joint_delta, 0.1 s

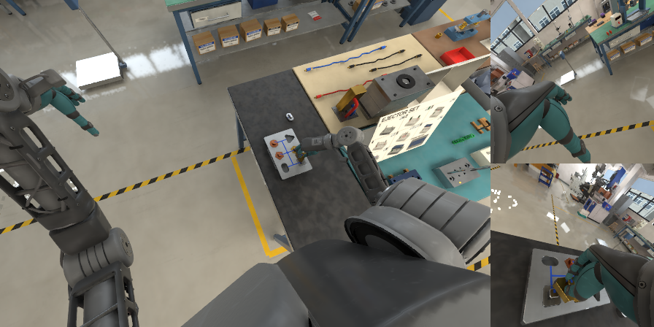R joints -36 19 35 114 70 -75 -69, 271 -425 97, 1 4 -100, 73 68 3, 8, tips 15 34 124, 24 57 125, 6 58 126, -10 43 55. L joints 56 8 -19 92 14 -107 20, 642 154 478, 0 0 -100, -100 0 0, 96, tips 15 12 123, 21 -106 124, 4 -106 125, -13 -107 122. Torso joints 549. Base. Camera 202 -30 835, 25 -18 -95, -59 -81 0

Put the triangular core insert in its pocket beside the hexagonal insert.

R535521491472499499515492t500508498i499497499m500496498r500500500
